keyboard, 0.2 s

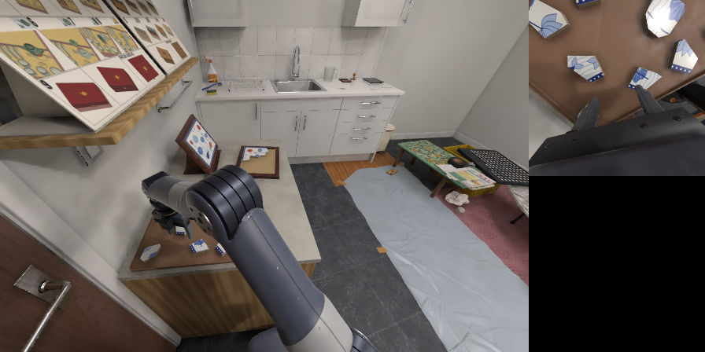R -298 594 408, 0 100 0, 98 0 -22, 67. Base. Camera 1492, 0 63 77, 100 0 0

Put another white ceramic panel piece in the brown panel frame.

> a39 f6 s10 q5
